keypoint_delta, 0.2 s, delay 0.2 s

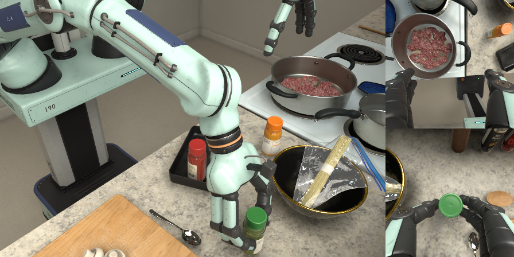R 114 537 368, 31 90 -30, -69 0 -72, 38, tips 0 -32 177, 15 28 178, -15 28 178. L 263 379 864, 0 100 0, -70 0 -72, 152, tips 0 92 177, 15 -91 178, -15 -91 178. Camera 597, 0 63 78, 100 -1 0

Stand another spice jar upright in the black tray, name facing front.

R500483500488500488513500514t500522493i500483495m500482495 L500500500
